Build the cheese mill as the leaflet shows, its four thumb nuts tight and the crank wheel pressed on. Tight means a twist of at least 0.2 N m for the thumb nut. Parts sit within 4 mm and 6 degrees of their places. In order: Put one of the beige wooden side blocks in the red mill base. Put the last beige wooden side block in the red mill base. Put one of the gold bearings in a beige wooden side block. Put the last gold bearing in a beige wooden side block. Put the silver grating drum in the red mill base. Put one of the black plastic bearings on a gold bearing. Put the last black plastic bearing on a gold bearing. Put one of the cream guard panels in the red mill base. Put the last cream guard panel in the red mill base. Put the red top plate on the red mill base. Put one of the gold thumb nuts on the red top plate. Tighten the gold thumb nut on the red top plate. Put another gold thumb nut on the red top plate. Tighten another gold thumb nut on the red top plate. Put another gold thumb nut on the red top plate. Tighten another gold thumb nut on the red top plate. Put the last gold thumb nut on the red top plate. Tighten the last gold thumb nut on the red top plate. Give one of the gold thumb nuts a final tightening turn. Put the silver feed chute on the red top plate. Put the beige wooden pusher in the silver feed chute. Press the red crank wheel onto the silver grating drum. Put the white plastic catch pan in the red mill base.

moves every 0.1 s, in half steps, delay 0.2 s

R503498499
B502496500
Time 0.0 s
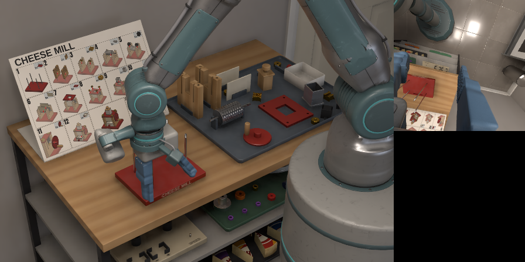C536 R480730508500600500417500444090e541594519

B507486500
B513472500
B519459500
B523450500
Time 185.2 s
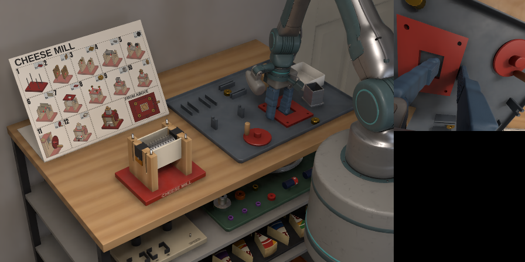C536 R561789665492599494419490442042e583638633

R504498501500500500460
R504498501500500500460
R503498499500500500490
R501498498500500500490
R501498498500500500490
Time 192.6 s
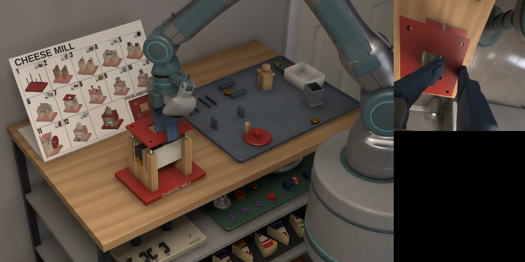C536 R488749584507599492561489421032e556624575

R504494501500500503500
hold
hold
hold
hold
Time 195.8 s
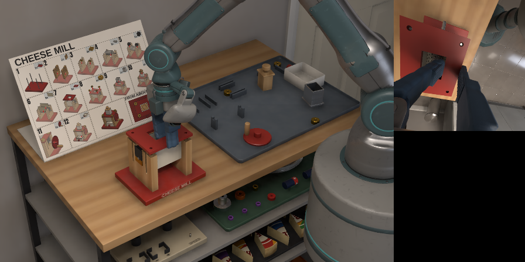C536 R488754584506599492561489421032e553626576

R503504500
R503504500
R503502500
R503502500
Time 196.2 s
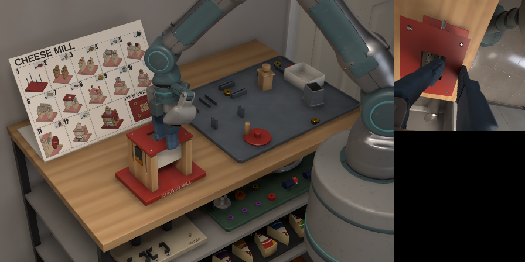C536 R488756584506599492561489421032e552627576

R503502500
R503504500
hold
R503496500
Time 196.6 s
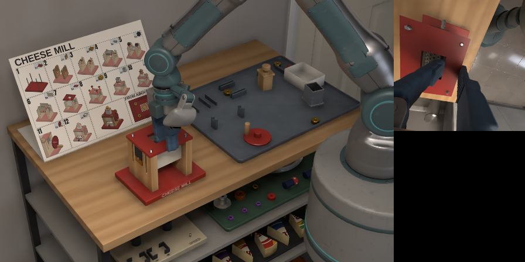C536 R488757584506599492561490421032e552627576

hold
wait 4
R503498500500500500514
R503498500500500500509
hold
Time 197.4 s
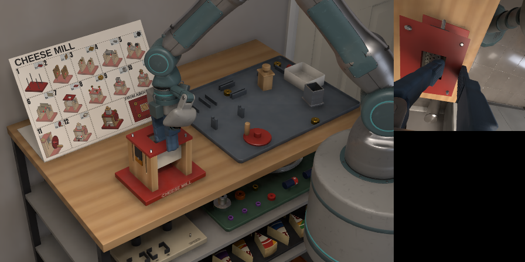C536 R488757584507599492561490421036e552627576

hold
hold
hold
R503496500
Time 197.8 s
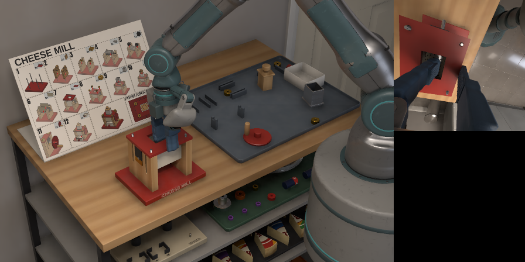C536 R488757584507599492561489421041e552627576

R504494498
R505488496
R508466496
R507450497
R504460501
R503484500
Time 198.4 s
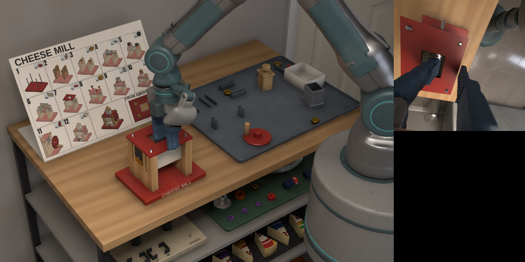C536 R488753583506599492561490421041e555624575

hold
hold
R516496509502506501496
R532494521503514502500
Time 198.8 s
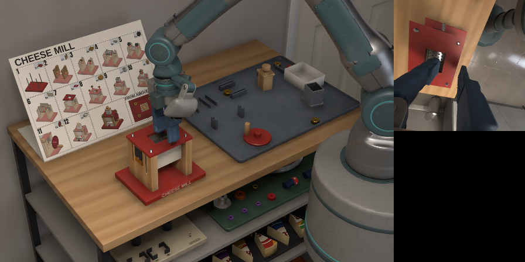C536 R488750583507599492561490421041e556624575

R552494534506524502500
R564496542508530503500
R568498545507532504500
R568498547507534504500
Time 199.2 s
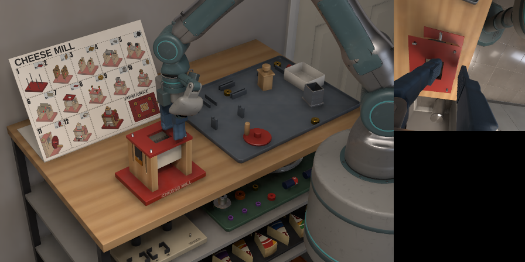C536 R496749588505600494551493414037e563620576

R566498548507534503500
R567500549508532501500
R570506550506532500500
R573512553504534501500
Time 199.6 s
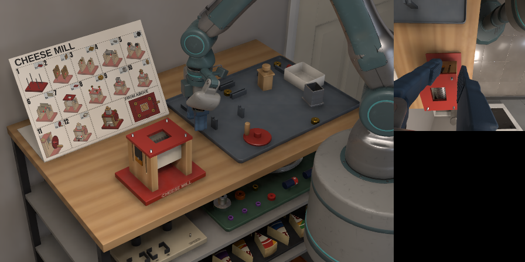C536 R509749598501600498529498404037e572615579

R574516554502534500500
R575518553502534500500
R574520554500534498500
R575518553500534498500
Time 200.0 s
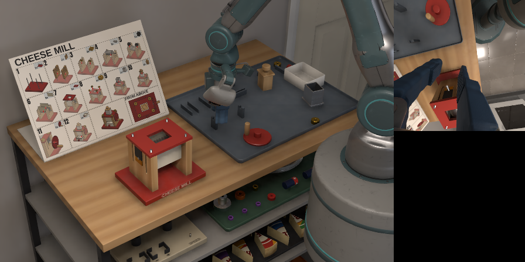C536 R524752609500600500505500400037e578613583

R575518555502534498500
R576516554502534500500
R576518554502534500500
R576518554502534500500
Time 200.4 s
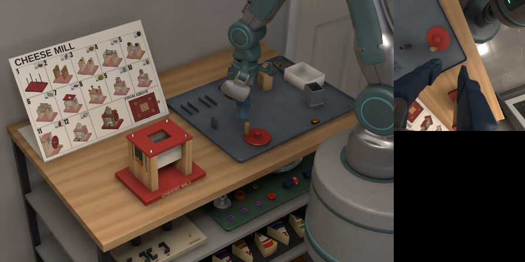C536 R539757621500600500480500402037e582613590

R577520552501534498500
R577520552501534497500
R574520552502534499500
R574518554502534499500
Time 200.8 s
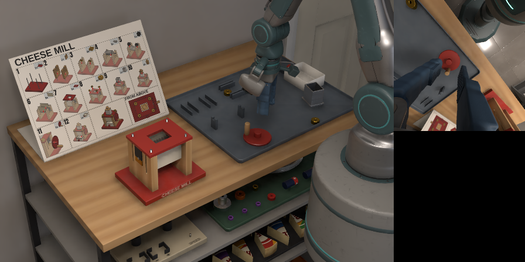C536 R555761632500600499456499410037e587614598

R573518554502534499500
R572520554502534499500
R571524554502532499500
R571532552500528497500
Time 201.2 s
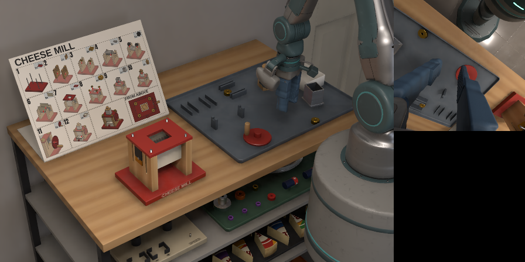C536 R570765643499600499436499424037e592617607

R570544549501522499500
R566554543501516499500
R554550535503512497500
R540536526502508497500
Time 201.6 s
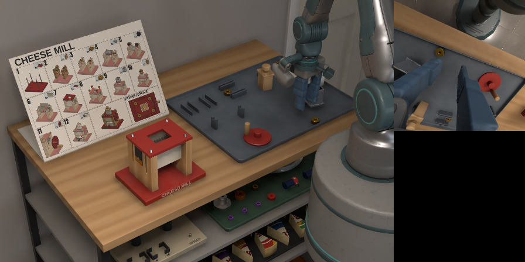C536 R584773654499600499422499437037e597623620

R519518514
hold
hold
R500498497
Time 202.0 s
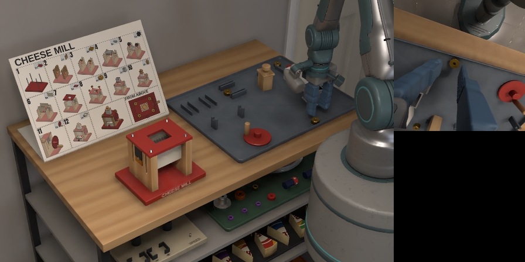C536 R591780659500600499419500441037e599627626

R501498498500500500500
hold
R500502497
R501506496
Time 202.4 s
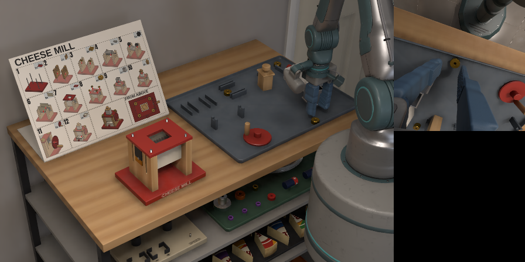C536 R591780659500600500419500441037e599627626

R499512494
R499518494
R499524494
R501526496
